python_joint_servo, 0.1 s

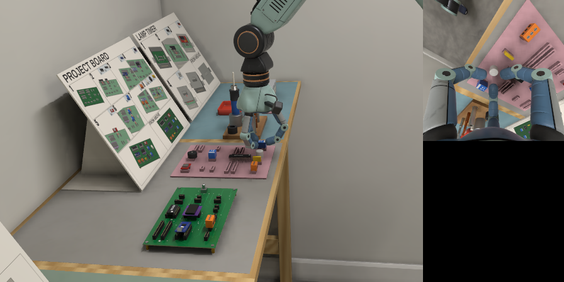R joints 17 22 108 4 41 -20, 427 -136 884, 0 0 -100, 100 0 0, 26, tips 0 -21 132, 18 10 133, -18 10 132. Torso joints 230. Camera 397 1049 1354, 11 -93 -36, -99 -9 -8
arm.servo_j([0.299, 0.386, 1.883, 0.078, 0.714, -0.350])
arm.gripper.move(0.026)
arm.move_thumb(0.000, -0.021, 0.132)
arm.move_index(0.018, 0.010, 0.133)
arm.move_middle(-0.018, 0.010, 0.132)
torso.move(0.230)

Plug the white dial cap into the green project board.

arm.servo_j([0.297, 0.388, 1.882, 0.076, 0.712, -0.347])
arm.gripper.move(0.029)
arm.move_thumb(0.000, -0.023, 0.132)
arm.move_index(0.019, 0.011, 0.133)
arm.move_middle(-0.020, 0.011, 0.132)
